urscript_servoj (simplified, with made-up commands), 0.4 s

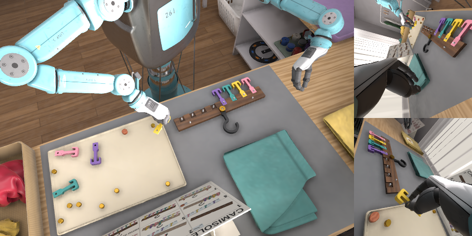R joints 26 95 -71 143 1 -38 78, 302 -313 84, 4 0 -100, 96 28 4, 0, tips 18 38 124, 18 57 125, 6 45 62. L joints 65 15 -38 50 85 -74 -106, 634 97 147, 44 -25 -86, 34 94 -10, 10, tips 15 -34 124, 21 -59 125, 4 -59 125. Torso joints 319. Base. Camera 651 -587 880, -34 35 -87, 77 63 -5
right: servoj([0.4589, 1.6575, -1.2316, 2.4872, 0.0105, -0.6687, 1.3678])
right: rq_move(255)
right: set_thumb([0.018, 0.038, 0.124])
right: set_index([0.018, 0.057, 0.125])
right: set_middle([0.006, 0.045, 0.062])
left: servoj([1.1297, 0.2646, -0.6600, 0.8704, 1.4922, -1.2858, -1.8530])
left: rq_move(228)
left: set_thumb([0.015, -0.034, 0.124])
left: set_index([0.021, -0.059, 0.125])
left: set_middle([0.004, -0.059, 0.125])
set_torso([0.319])
set_base([0.000, 0.000, 0.0000])

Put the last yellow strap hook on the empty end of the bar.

right: servoj([0.4498, 1.5523, -1.1826, 2.4489, 0.2079, -0.5482, 0.9481])
right: set_thumb([0.020, 0.059, 0.115])
right: set_index([0.020, 0.035, 0.116])
left: rq_move(227)
